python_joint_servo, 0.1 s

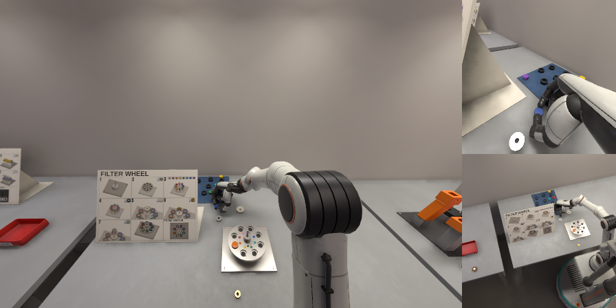R joints -3 20 107 47 51 -73, 618 217 5, -24 41 -88, 87 50 0, 7, tips 25 45 155, 26 85 157, 9 62 99, -14 58 88, -30 56 80. Torso joints 384. Base. Camera 33 154 629, 88 -2 -47, -3 -100 0
arm.servo_j([-0.056, 0.357, 1.859, 0.823, 0.897, -1.276])
arm.gripper.move(0.007)
arm.move_thumb(0.025, 0.045, 0.155)
arm.move_index(0.026, 0.085, 0.157)
arm.move_middle(0.009, 0.062, 0.099)
arm.move_ring(-0.014, 0.058, 0.088)
arm.move_little(-0.030, 0.056, 0.080)
torso.move(0.384)
base.move(0.000, 0.000, 0.000)

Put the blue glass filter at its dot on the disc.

arm.servo_j([-0.055, 0.348, 1.850, 0.804, 0.913, -1.257])
arm.gripper.move(0.000)
arm.move_thumb(0.025, 0.049, 0.154)
arm.move_index(0.026, 0.081, 0.156)
arm.move_middle(0.009, 0.063, 0.096)
arm.move_ring(-0.014, 0.059, 0.085)
arm.move_little(-0.030, 0.057, 0.078)
